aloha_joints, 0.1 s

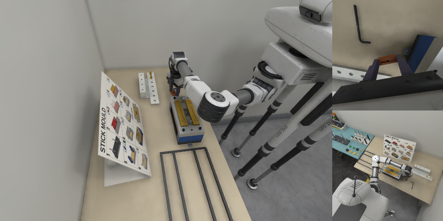R joints -30 101 89 119 80 86 65, 604 -213 919, 0 0 -100, -43 90 0, 49. Torso joints 614. Base. Camera 813 497 1564, -16 -65 -74, -98 18 5
[-0.524, 1.760, 1.547, 2.085, 1.398, 1.497, 1.135, 0.45, 0.614, 0.000, 0.000, 0.000]

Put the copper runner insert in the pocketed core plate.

[-0.526, 1.780, 1.511, 2.076, 1.360, 1.520, 1.141, 0.36, 0.614, 0.000, 0.000, 0.000]
